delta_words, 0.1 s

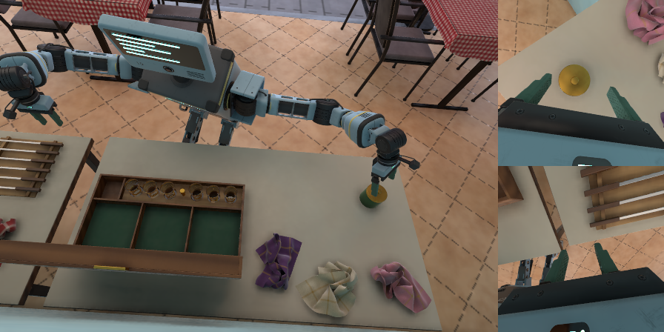R -700 819 641, 0 100 0, -100 0 5, 50. L 571 871 441, 27 91 -32, -76 0 -65, 105. Base. Camera 1022, 5 86 50, 100 -6 0

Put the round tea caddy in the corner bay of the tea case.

R right 0 L right 13 down 14 ccw 2 tipright 1 B500500500
